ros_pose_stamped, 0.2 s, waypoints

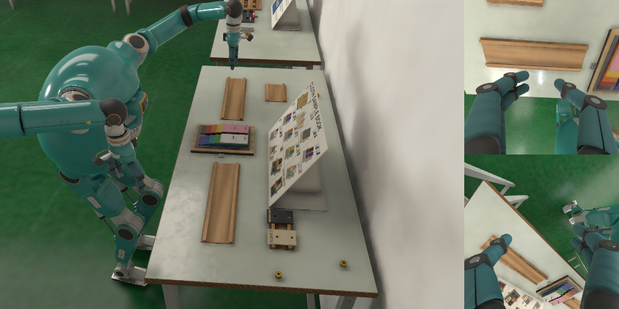R 289 -399 1038, 0 1 -100, -86 52 0, 97, tips 0 -58 145, 12 57 147, -12 56 147. L 449 381 1042, -1 0 -100, 13 -99 0, 40, tips 0 29 145, 12 -28 146, -12 -28 146. Base. Camera 728 -1144 1813, -14 76 -64, 98 19 1
right_pose: {position: {x: 0.2887, y: -0.3993, z: 1.0376}, orientation: {x: -0.492, y: 0.871, z: 0.004, w: 0.004}}
right_gripper: {position: 0.0969}
right_thumb: {thumb_x: 0.0000, thumb_y: -0.0576, thumb_z: 0.1454}
right_index: {index_x: 0.0115, index_y: 0.0566, index_z: 0.1465}
right_middle: {middle_x: -0.0115, middle_y: 0.0564, middle_z: 0.1467}
left_pose: {position: {x: 0.4488, y: 0.3811, z: 1.0418}, orientation: {x: 0.998, y: 0.064, z: -0.003, w: 0.001}}
left_gripper: {position: 0.0399}
left_thumb: {thumb_x: 0.0000, thumb_y: 0.0292, thumb_z: 0.1455}
left_index: {index_x: 0.0115, index_y: -0.0278, index_z: 0.1464}
left_middle: {middle_x: -0.0115, middle_y: -0.0278, middle_z: 0.1465}
base: {forward: 0.0000, left: 0.0000, turn_left: 0.000}

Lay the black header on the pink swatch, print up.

right_pose: {position: {x: 0.2886, y: -0.4003, z: 1.0378}, orientation: {x: -0.492, y: 0.871, z: 0.004, w: 0.004}}
right_gripper: {position: 0.0975}
right_thumb: {thumb_x: 0.0000, thumb_y: -0.0578, thumb_z: 0.1454}
right_index: {index_x: 0.0115, index_y: 0.0569, index_z: 0.1465}
right_middle: {middle_x: -0.0115, middle_y: 0.0567, middle_z: 0.1467}
left_pose: {position: {x: 0.4487, y: 0.3803, z: 1.0431}, orientation: {x: 0.998, y: 0.063, z: 0.001, w: 0.001}}
left_gripper: {position: 0.0396}
left_thumb: {thumb_x: 0.0000, thumb_y: 0.0287, thumb_z: 0.1460}
left_index: {index_x: 0.0115, index_y: -0.0274, index_z: 0.1463}
left_middle: {middle_x: -0.0115, middle_y: -0.0280, middle_z: 0.1464}
base: {forward: 0.0087, left: -0.0103, turn_left: 0.026}
